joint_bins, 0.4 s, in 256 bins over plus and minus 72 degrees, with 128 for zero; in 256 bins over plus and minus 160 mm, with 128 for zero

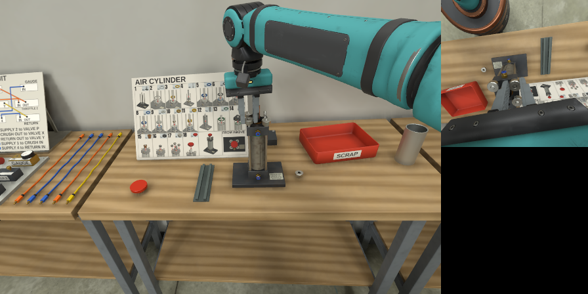R joints -19 -7 94 0 92 27, 560 167 227, 0 0 -100, 15 99 0, 22. Base. Camera -18 317 539, 83 -10 -56, -17 -98 -9

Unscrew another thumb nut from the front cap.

128 128 128 128 128 210 86 128 128 128
